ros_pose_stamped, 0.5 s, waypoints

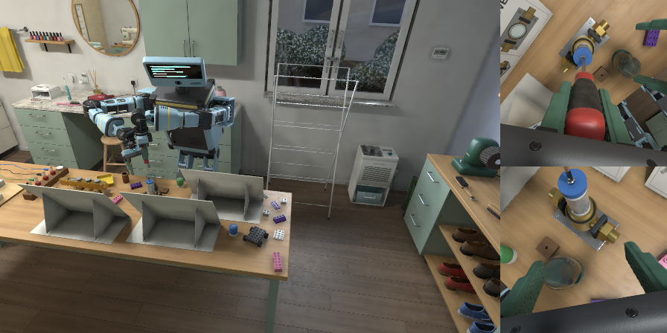R 478 -101 166, 32 47 -82, 82 -57 -1, 90. L 542 -10 300, 0 0 -100, -82 -58 0, 29. Base. Camera 1727 797 1057, -84 -18 -52, -23 97 3
right_pose: {position: {x: 0.4783, y: -0.1015, z: 0.1656}, orientation: {x: -0.846, y: -0.440, z: -0.265, w: 0.142}}
right_gripper: {position: 0.0899}
left_pose: {position: {x: 0.5423, y: -0.0096, z: 0.2999}, orientation: {x: -0.888, y: 0.459, z: 0.000, w: 0.002}}
left_gripper: {position: 0.0289}
base: {forward: 0.0000, left: 0.0000, turn_left: 0.000}

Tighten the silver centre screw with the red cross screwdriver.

right_pose: {position: {x: 0.4783, y: -0.1012, z: 0.1654}, orientation: {x: -0.846, y: -0.440, z: -0.264, w: 0.142}}
left_pose: {position: {x: 0.5422, y: -0.0106, z: 0.3002}, orientation: {x: -0.999, y: -0.048, z: -0.003, w: -0.001}}
left_gripper: {position: 0.0000}
